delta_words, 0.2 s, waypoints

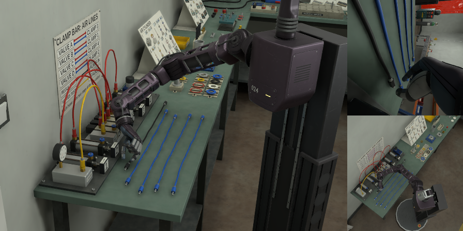R -133 888 1431, -29 67 -69, 93 4 -35, 10, tips 12 23 105, 12 55 105, 5 37 63, -8 34 55, -18 33 50. Base. Camera 924, 1 45 89, 100 -3 0

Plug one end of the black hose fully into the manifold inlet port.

R down 3 near 1 tipaway 0 open 1t500500500i500500500m500500499r500500500l500500501 B500500500
